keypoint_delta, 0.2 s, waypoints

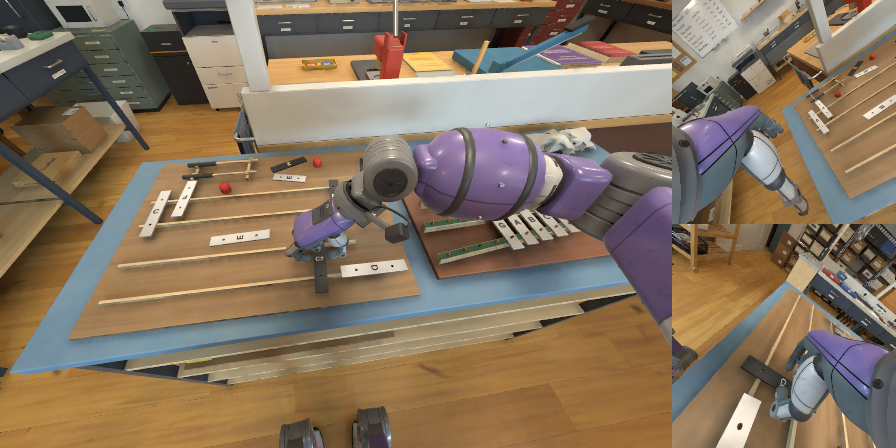R -32 384 215, 0 100 0, -99 0 -11, 16, tips 17 25 106, 17 68 108, 7 43 74, -10 40 66. L -475 149 116, 0 100 0, 14 0 -99, 96, tips 15 12 123, 21 -106 124, 4 -106 125, -13 -107 122. Base. Head -8 52. Camera 412, 0 79 62, 100 0 0

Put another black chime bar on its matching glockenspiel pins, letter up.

R500510500504500500495500500t500500500i500500500m500500500r500500500 L500500500 B500500500
